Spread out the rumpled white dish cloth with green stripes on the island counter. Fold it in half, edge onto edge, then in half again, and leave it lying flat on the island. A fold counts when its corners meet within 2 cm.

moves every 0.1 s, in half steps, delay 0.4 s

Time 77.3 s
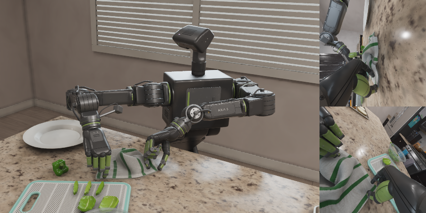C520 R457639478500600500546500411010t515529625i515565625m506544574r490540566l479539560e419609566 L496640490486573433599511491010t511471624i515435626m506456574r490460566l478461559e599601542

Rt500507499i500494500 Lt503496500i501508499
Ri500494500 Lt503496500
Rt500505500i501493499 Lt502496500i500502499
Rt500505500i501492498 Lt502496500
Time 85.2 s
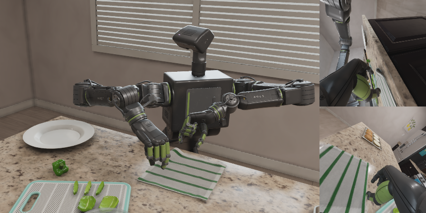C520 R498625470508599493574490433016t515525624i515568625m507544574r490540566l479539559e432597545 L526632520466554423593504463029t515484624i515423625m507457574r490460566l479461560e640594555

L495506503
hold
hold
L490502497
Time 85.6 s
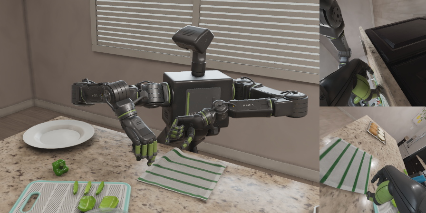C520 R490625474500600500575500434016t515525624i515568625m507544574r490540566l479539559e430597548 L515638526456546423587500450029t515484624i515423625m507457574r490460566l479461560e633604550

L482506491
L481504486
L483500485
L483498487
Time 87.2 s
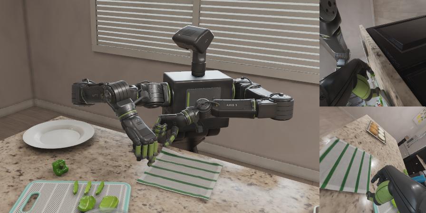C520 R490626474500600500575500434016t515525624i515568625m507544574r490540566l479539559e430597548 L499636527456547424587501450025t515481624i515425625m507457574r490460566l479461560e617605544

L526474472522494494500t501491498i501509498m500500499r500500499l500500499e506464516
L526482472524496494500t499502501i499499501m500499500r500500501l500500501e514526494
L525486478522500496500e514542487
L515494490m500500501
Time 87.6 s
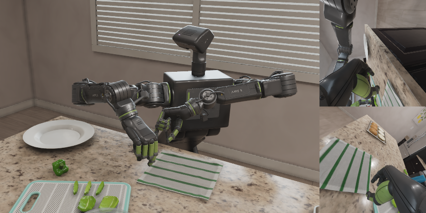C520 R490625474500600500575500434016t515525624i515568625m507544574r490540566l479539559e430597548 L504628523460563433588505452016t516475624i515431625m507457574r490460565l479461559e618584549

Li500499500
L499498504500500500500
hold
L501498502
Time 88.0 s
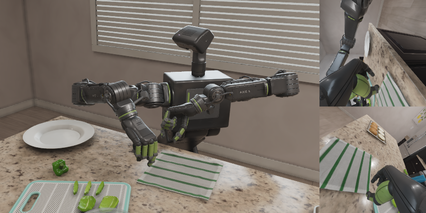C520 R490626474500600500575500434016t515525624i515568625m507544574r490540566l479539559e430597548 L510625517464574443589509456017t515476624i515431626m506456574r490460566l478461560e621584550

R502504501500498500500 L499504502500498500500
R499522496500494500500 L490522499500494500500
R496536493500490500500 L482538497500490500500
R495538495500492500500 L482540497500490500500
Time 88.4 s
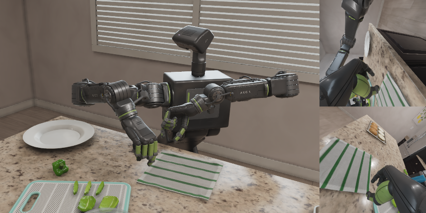C520 R490625474500600500575500434016t515525624i515568625m507544574r490540566l479539559e430597548 L510625517464574443589509455018t515476625i515431626m506457574r490460566l478461560e621585550

R499534498500494500500 L487534501
R502528501 L497530503e482492499
R503522503 L501528502498498501500e488494499
R501522502 L501526502e493504496
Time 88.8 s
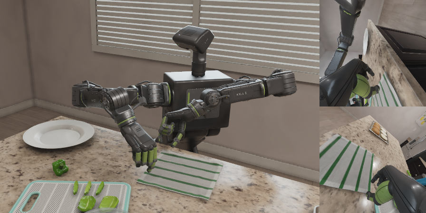C520 R489631473500600500578500438016t515525624i515568625m507544574r490540566l479539559e430598547 L507632516467574442591509460018t515476625i515431626m506457574r490460566l478461560e618583549

R501518502 L501522502500500500500e493508496
R501510502 L501512502
Lt504501500
Lt506501500
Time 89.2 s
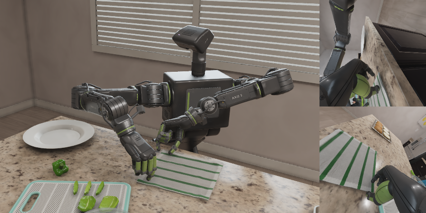C520 R489638473500600501579500439016t515525624i515568625m507544574r490540566l479539559e429600547 L506639516468574440592509462018t515476625i515431626m506457574r490460566l478461560e614581549

Rt500505500i500496500 Lt505495500i500506500
Lt505496501
Li500506500
Rt500504500i501496500 Lt505495501i501506500
Rt500504500i501496500 Lt505494500i501506500
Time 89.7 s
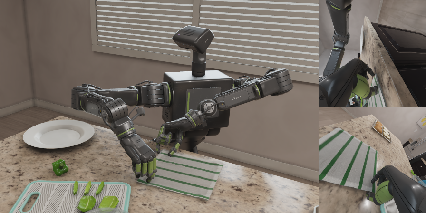C520 R489639472501600500579499439016t515525624i515568625m507544574r490540566l479539559e429601547 L506640516468574440592509462017t510476624i515431626m506457574r490460566l478461560e613582549

Rt500504500i501496500 Lt505493500i501506500
Rt500504500i500496500 Lt505493500i501507500
Rt500504500i500496500 Lt504494500i501508499
Rt500504500i500495500 Lt504494500i501509499
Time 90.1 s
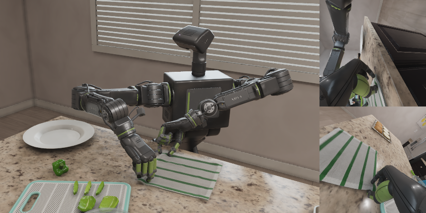C520 R490639472501600500579499439009t515530624i515565625m507544574r490540566l479539559e429601547 L506640516468574440592508462011t510473625i515438626m506457574r490460566l478461560e613582549

Rt500504500i501495500 Lt503494500i501510498
Rt500504500i501494500 Lt503494500
Rt500505500i501494500 Lt503493500i501509498
Rt500505500i500499500 Lt504493498i502509497
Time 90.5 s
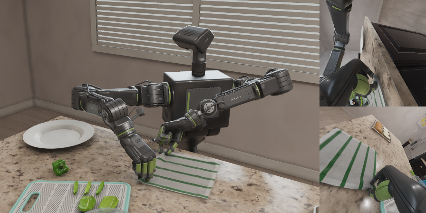C520 R490639472501600500579499439003t515535624i515562625m507544574r490540566l479539559e429601547 L506640516468573440592509461002t511466625i516441627m506457574r490460566l478461560e613582549

Rt500507499 Lt505480492i504523491m500500498r500500498l501500498
Rt500507499 Lt507468485i507535483m500500497r500500497
Ri500499499 Lt508464481i508539477m500500497r500500497l501500497
Rt501511496i502487496m500499499 Li508538478m500500497r500500497
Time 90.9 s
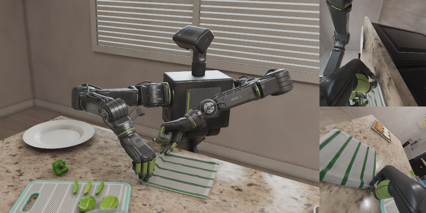C520 R490639472501600500579499439000t515539625i516558626m507544574r490540566l479539559e429601547 L506640516468573440592509462000t511463625i516445627m506457574r490460566l478461560e613582549

Rt503523489i505474489m500500497r500500497l500500498 Lm500500497r500500497l501500498
Rt505534481i508463481 Lm500500497r500500497l500500498
Ri508464480m500500497r500500497l501500497 Lm500500497r500500497l500500498
Rm500500497r500500497 Lm500500497l500500498
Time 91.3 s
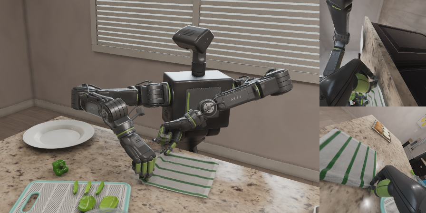C520 R489639473501600500579499439000t515542625i515559626m507544574r490540566l479539559e429601547 L505640516468573440592509461000t512462625i516447626m506457572r490460564l479461558e613582549

Rm500500497l501500498 Lm500500497r500499497l500499498
Rm500500497r500500497l500500498 Lm500500497l500499498
Rm500500497l500500498 Ll500499498
Rm500500497r500501497l500500498 Lm500499498r500499499
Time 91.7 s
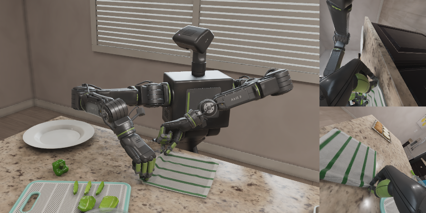C520 R490639472501600500579499439000t515542625i516557626m507544571r490540563l479539557e429601547 L505640516468573440592509461000t512462624i516447626m507457568r490460560l479460555e613582549

R499500504m500500497l500501498 L504498499l500499499
R497482503500502500500m500500497r500501498l500501498 L506480500500502500500m500499499r499499499l500499499
R496456505498504499500 L506454500498502501500r499499499
R498426508497504497500m500501498r499501499l500501499e498480508 L506428502496504501500t507469486i507533483
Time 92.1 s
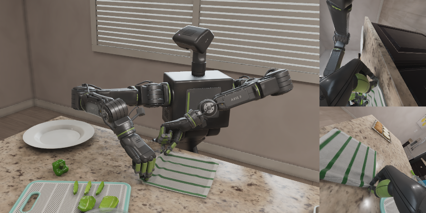C520 R490639472501600500579499439000t515542625i516557626m507544567r490540560l479539554e429601547 L505640516468573440592509461000t512462624i516447626m507456564r490459557l478459552e613582549

R497410510495506496500 L507410504494506500500t506477491i505525489m500499499r500499499
R495406509495506496500r499501499l500501499 L507406506495506503500t505481494i504521492r500499499l500500499
R495408509497506497500r500501499 L507408504495506503500t505481493e512492508
R496408507497506495500 L506408502495506503500e506488508
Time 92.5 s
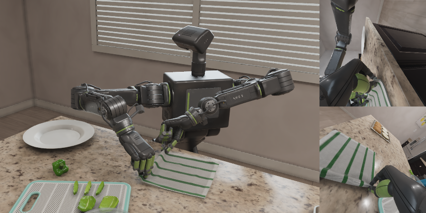C520 R489635473501600499578499438000t515542625i516557626m507544564r491541557l479540552e429601548 L506636516467573440591509461000t512462624i516447626m507455563r490458556l478458551e615581550

R495408509495506495500 L506408502493506502500l501500500e502488507
R495408509495506495500r500501500 L508408502493506502500m500501501e498486506
R495408509497506497500 L508406502495506503500e496484507
R495408509497506497500 L508406502495504503500
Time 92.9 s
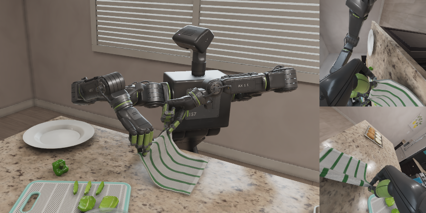C520 R488615474504600496575494435000t515542625i516557626m507545563r490542556l478542551e429596549 L507616516463570439590509457000t512463625i516447626m506454562r490457555l478458550e619580551

R510430501497506497500 L520430495495504503500
R546484477e523480484 L550484476
R575536461e526492474 L578536459
R578566457e520510474 L580566458
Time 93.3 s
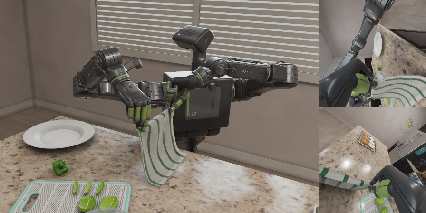C520 R486596475508599493572489431000t515542625i516557626m507545563r490543556l478542551e432589548 L508596515459567438587508452000t512463625i516447626m507455563r490457555l478458550e619576553

R569578461498500499500e515516475 L570576463
R561580467 L563578467
R560578471 L560578471
R560576471 L560578471e538562506
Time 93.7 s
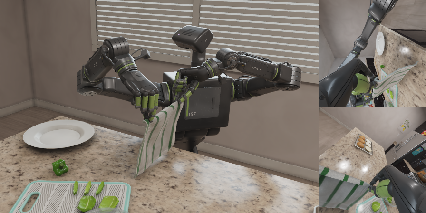C520 R494591471509599491570488430000t515542625i516557626m507545563r490543556l478542551e437584543 L518591510458565437587508451000t512463625i516447626m507455563r490457555l478458550e626580553

R551564474 L550562476e529548508
R526532488 L528532489e513526504
Le502506501
hold
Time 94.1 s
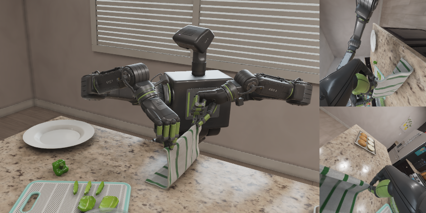C520 R509609462509599491570487430000t515542625i516557626m507545563r490543556l478542551e442588537 L532608502458565437587509451000t512463625i516447626m507455563r490457555l478458550e637595553

R499496504
hold
hold
R504498501 L504498501
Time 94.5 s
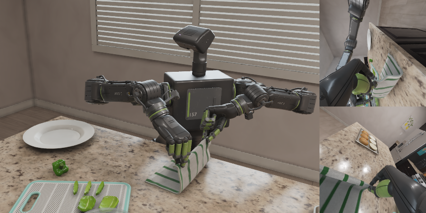C520 R515618459509599491570487430000t515542625i516557626m507545563r490543556l478542551e445590534 L539617498458565437587509451000t512463625i516447626m507455563r490457555l478458550e641602554

R504498501
hold
hold
hold
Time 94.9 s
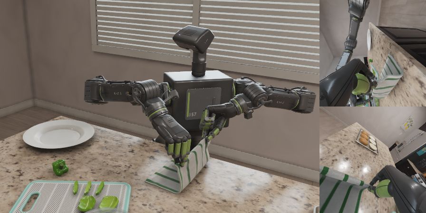C520 R515617459509599491570487430000t515542625i516557626m507545563r490543556l478542551e445590534 L539617498458565437587508451000t512463625i516447626m507455563r490457555l478458550e641601554

R495520509490504491500 L502518507505506497500
R490540520480508482500 L503538511512512493500
R482542528485508486500 L495544517512512493500
R476534533495508495500t505534481 L484538527510510494500
R474528534507506506500e477504525 L476530533507508496500e489504493
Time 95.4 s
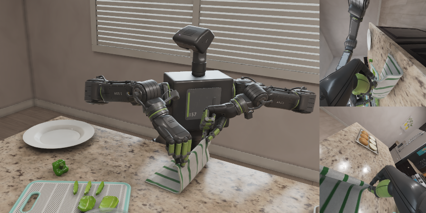C520 R516618458509599491570487430000t515542625i516557626m507545563r490543556l478542551e445590534 L539617498458565437587508451000t512463625i516447626m507455563r490457555l478458550e641602554

R469522537513506512500 L472524536503506497500
R465518538517506515500 L469522537502506499500
R465520536517506515500 L469520537502506499500
R480510521510504509500 L481510524
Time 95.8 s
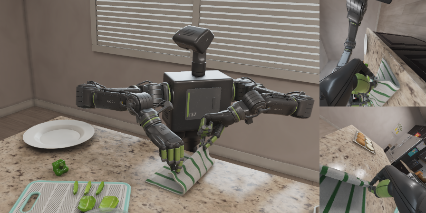C520 R512626463517597481564474428000t515542625i516557626m507545563r490543556l478542551e435597542 L537626502456572446583509445000t512463625i516447626m507455563r490457555l478458550e639606552

L493502509
hold
hold
R501498502
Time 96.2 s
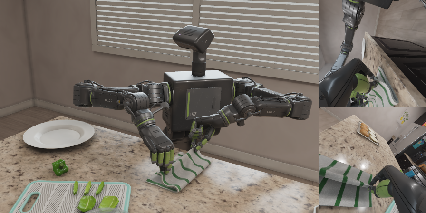C520 R504632471507599491562489423000t515542625i516557626m507545563r490543556l478542551e431597545 L531632510455574450580508441000t512463625i516447626m507455563r490457555l478458550e636607551

hold
R499498504 L501496504
R499498504
hold
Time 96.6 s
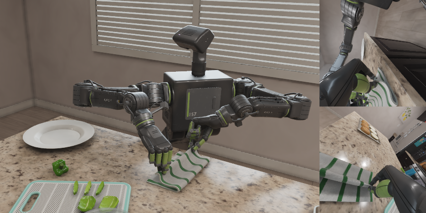C520 R503632472506600493562491422000t515542625i516557626m507545563r490543556l478542551e431597546 L530632510455574450580508441000t512462625i516447626m507455563r490457555l478458550e636607551

L501498502
hold
hold
R499496504 L493498509
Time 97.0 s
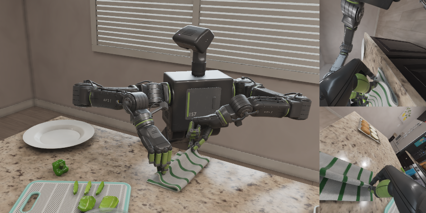C520 R503632472506600493562491422000t515542625i516557626m507545563r490543556l478542551e431597546 L529632510455574450580508441000t512462625i516447626m507455563r490457555l478458550e636607551

R496496505 L484498512
R496498505 L482498514
R499498504 L484498514
L491498510
R501496502
hold
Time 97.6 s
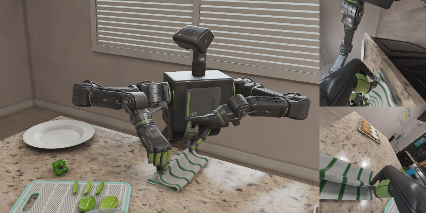C520 R502632473506600493562491422000t515542625i516557626m507545563r490543556l478542551e431598546 L527632512455574450580508441000t512462625i516447626m507455563r490457555l478458550e635606550

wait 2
Ri507465481 Lt505481493i504520492r500500501l500500501
Rt503523489i505475488m500500502r500499502l500499501 Lt504488496i502512496m500500502r500501502
R501498502t501500497i501495497m500499507r500497504l501498506 Lt503503499i500496499m500501506r500501504l501502505
Rt500484500i499510500r500498508l501498505 Lt503512500i499485500m500502508r500502508l501502507
Rt500482500i499514500m499499508r500499505l500499503 Lt503513500i498481500m500501508r500501505l501502506
Rt500483500i499514500l500500502 Lt502511500i499487499l500501504
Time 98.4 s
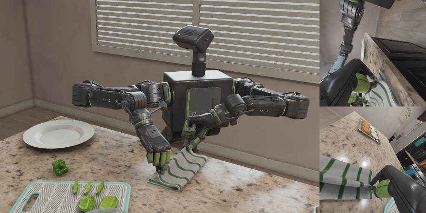C520 R502632473506600493562491422000t515542625i516557626m507545563r490543556l478542551e430598546 L525632513455574450580508441000t512462625i516447626m507455563r490457556l478458550e633606550

Rt500494500i500506500r500500502 Lt501504500i500496499r500500502l500500502
Ri500501500m500500502l500500502 Lt500501500i500501500m500500501
R501494502502502501500t500502500i500499500m500500501r500500502 L503490503i500501500r500500502e498492499
R501478502504514501500r500500502l500500502 L512460501e505474505
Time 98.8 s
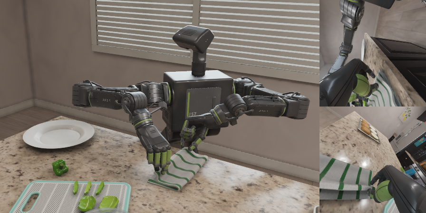C520 R502632473506600492562491422010t515529624i515565625m507544571r490541563l479539556e430598547 L525632513455574450580508441012t515472624i515434626m507457571r490459563l479460557e634606550

R502462501504528501500t500501500 L525434501r500501501
R504466499506534502500l501500501 L558438501
R505476495506534502500 L589456502
R506488493506534502500 L604468500e566508541
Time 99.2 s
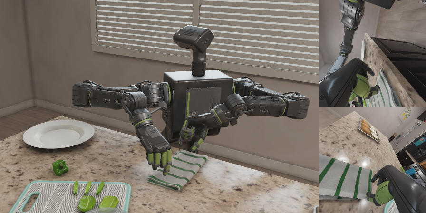C520 R502632473505600493562491422018t515523624i515570625m506544574r490541565l478539558e431597546 L525632513455574450580509441018t515476624i515430626m507457574r490459565l478461559e634605550

R505492495506534500500 L604470498e557502541
R503494497506534500500 L602468499e553504542
R503496497506534502500 L602470499e549504542
R504496495506534502500 L602470499e543504541
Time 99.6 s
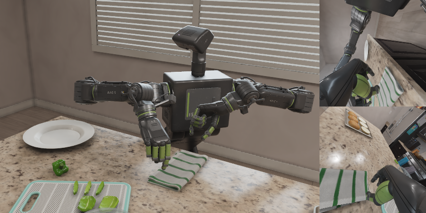C520 R502626472504600497542495409017t515524624i515570625m506544574r490540566l479539559e434593544 L537620513455574450580508441018t515476624i515430625m507457574r490460566l478461559e641602555

R504496493506534502500 L602470499e537500539
R504496493506532502500e527476485 L604470500e532500536
R505498495506532500500 L596470499e526500532
R505498495506534500500 L558482499e514496518
